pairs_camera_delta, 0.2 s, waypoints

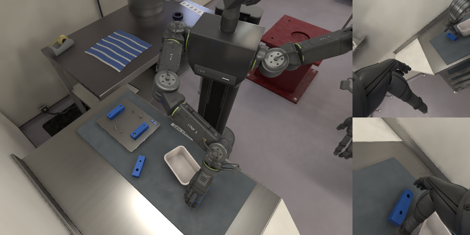R 92 275 774, 0 57 82, -59 66 -46, 81, tips 12 -20 98, 18 99 98, 3 100 99, -10 100 96, -23 96 79. L 502 69 648, 0 57 82, 43 -74 52, 81, tips 13 10 103, 18 -89 104, 3 -90 105, -11 -90 102, -24 -88 86. Base. Camera 844, 0 -57 -82

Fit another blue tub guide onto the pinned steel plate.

R: position x=+0 y=+14 z=+18 rotation rx=+0.0 ry=+0.0 rz=+0.0 thumb thumb_x=+0 thumb_y=+2 thumb_z=+2 index index_x=+0 index_y=-2 index_z=+2 middle middle_x=+0 middle_y=-3 middle_z=+2 ring ring_x=+0 ring_y=-2 ring_z=+2 little little_x=-1 little_y=-3 little_z=+2 | L: position x=+0 y=+0 z=+0 rotation rx=-0.1 ry=+0.0 rz=+0.0 | base forward=+0 left=+0 turn_left=+0.0
